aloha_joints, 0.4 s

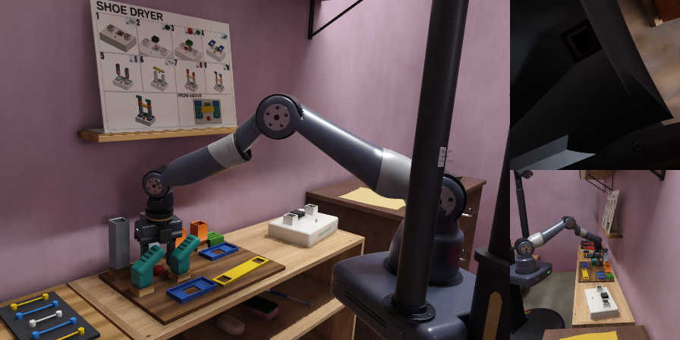R joints -54 71 45 -4 60 43, 445 508 763, 8 2 -100, 23 -97 0, 56. Torso joints 465. Base. Camera -557 690 1227, 89 -40 -20, -40 -92 5
[-0.941, 1.245, 0.794, -0.066, 1.039, 0.744, 0.51, 0.465, 0.000, 0.000, 0.000]

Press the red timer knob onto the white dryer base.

[-0.942, 1.257, 0.792, -0.067, 1.028, 0.746, 0.51, 0.465, 0.000, 0.000, 0.000]
